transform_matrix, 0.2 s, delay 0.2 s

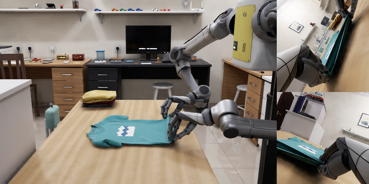R 413 -112 791, 52 36 -77, 81 7 58, 0, tips 18 46 133, 25 60 136, 7 59 134, -11 55 132. L 410 146 795, 59 7 -80, -68 59 -44, 0, tips 17 -42 135, 25 -55 136, 6 -52 136, -11 -51 132. Base. Camera 528 1154 1222, 2 -97 -24, -100 -2 0
right matrix: -0.264 0.810 0.524 0.413 0.931 0.073 0.358 -0.112 0.252 0.582 -0.773 0.791; gripper: 0.000; thumb: 0.018 0.046 0.133; index: 0.025 0.060 0.136; middle: 0.007 0.059 0.134; ring: -0.011 0.055 0.132
left matrix: -0.439 -0.677 0.591 0.410 -0.806 0.587 0.074 0.146 -0.398 -0.444 -0.803 0.795; gripper: 0.000; thumb: 0.017 -0.042 0.135; index: 0.025 -0.055 0.136; middle: 0.006 -0.052 0.136; ring: -0.011 -0.051 0.132
base: 0.000 0.000 0.000

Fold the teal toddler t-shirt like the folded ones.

right matrix: -0.282 0.765 0.579 0.411 0.929 0.068 0.363 -0.111 0.238 0.641 -0.730 0.784; thumb: 0.019 0.056 0.129; index: 0.023 0.052 0.132; middle: 0.007 0.058 0.133
left matrix: -0.356 -0.679 0.642 0.410 -0.812 0.565 0.146 0.145 -0.462 -0.470 -0.752 0.788; thumb: 0.019 -0.060 0.128; index: 0.022 -0.043 0.132; middle: 0.006 -0.047 0.133; ring: -0.011 -0.052 0.131
